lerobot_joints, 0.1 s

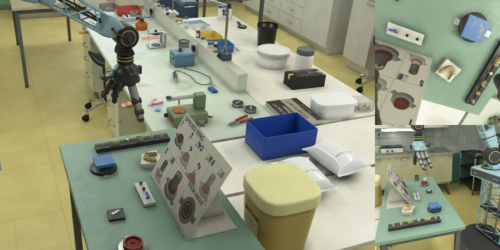R joints 35 19 20 106 -8 56 -101, 634 -191 1182, 0 0 -100, 0 100 0, 152, tips 0 -93 176, 30 123 159, 0 90 178, -30 123 159. Torso joints 580. Camera -193 -1585 1974, 55 69 -47, 79 -61 3
{"j1.pos": 35.2, "j2.pos": 19.3, "j3.pos": 20.4, "j4.pos": 105.6, "j5.pos": -7.9, "j6.pos": 56.5, "j7.pos": -101.5, "grip.pos": 100, "thumb_x.pos": 0.0, "thumb_y.pos": -92.9, "thumb_z.pos": 175.9, "index_x.pos": 30.3, "index_y.pos": 122.7, "index_z.pos": 158.9, "middle_x.pos": 0.0, "middle_y.pos": 90.1, "middle_z.pos": 178.2, "ring_x.pos": -30.3, "ring_y.pos": 122.7, "ring_z.pos": 158.9, "t1.pos": 580.0}

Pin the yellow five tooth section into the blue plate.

{"j1.pos": 34.9, "j2.pos": 19.7, "j3.pos": 20.3, "j4.pos": 105.8, "j5.pos": -8.0, "j6.pos": 55.9, "j7.pos": -100.7, "grip.pos": 100, "thumb_x.pos": 0.0, "thumb_y.pos": -88.9, "thumb_z.pos": 175.9, "index_x.pos": 30.3, "index_y.pos": 124.4, "index_z.pos": 157.0, "middle_x.pos": 0.0, "middle_y.pos": 87.1, "middle_z.pos": 178.2, "ring_x.pos": -30.3, "ring_y.pos": 124.4, "ring_z.pos": 157.0, "t1.pos": 579.9}
